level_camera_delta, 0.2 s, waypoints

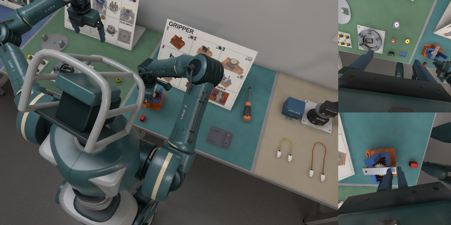R -47 955 600, 1 100 -1, -12 -1 -99, 15. L -293 759 780, 0 100 -1, 92 0 -39, 110. Base. Camera 1040, 4 87 48, 100 -4 0

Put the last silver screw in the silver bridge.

R530492481500474500509 L500500500 B500500500
